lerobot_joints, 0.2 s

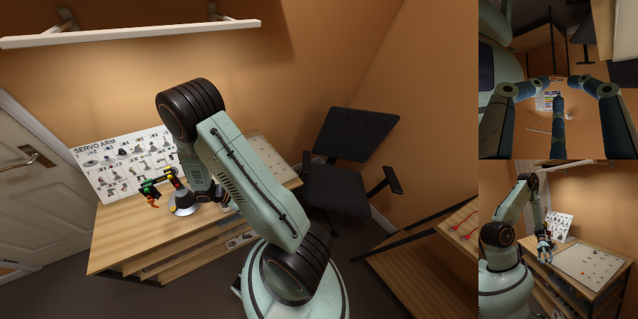R joints -1 40 132 -41 58 125, 173 -137 900, -61 -57 -55, 32 -81 49, 29, tips 0 -22 147, 20 12 147, -20 12 147. Torso joints 302. Base. Head -48 48. Camera 23 152 1553, 45 -50 -74, -74 -67 0
{"j1.pos": -0.9, "j2.pos": 40.2, "j3.pos": 132.5, "j4.pos": -41.4, "j5.pos": 57.8, "j6.pos": 124.8, "grip.pos": 21, "thumb_x.pos": 0.0, "thumb_y.pos": -22.2, "thumb_z.pos": 146.7, "index_x.pos": 20.0, "index_y.pos": 11.6, "index_z.pos": 146.9, "middle_x.pos": -19.7, "middle_y.pos": 11.7, "middle_z.pos": 146.6, "t1.pos": 302.3, "forward.pos": 0.0, "left.pos": 0.0, "turn_left.pos": 0.0, "pan.pos": -48.1, "tilt.pos": 48.1}

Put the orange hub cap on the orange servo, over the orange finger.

{"j1.pos": 3.1, "j2.pos": 39.1, "j3.pos": 132.0, "j4.pos": -36.9, "j5.pos": 54.4, "j6.pos": 124.1, "grip.pos": 21, "thumb_x.pos": 0.0, "thumb_y.pos": -22.2, "thumb_z.pos": 146.7, "index_x.pos": 19.6, "index_y.pos": 12.0, "index_z.pos": 147.1, "middle_x.pos": -20.5, "middle_y.pos": 12.0, "middle_z.pos": 146.7, "t1.pos": 302.3, "forward.pos": -0.1, "left.pos": -0.1, "turn_left.pos": 0.0, "pan.pos": -48.1, "tilt.pos": 48.1}
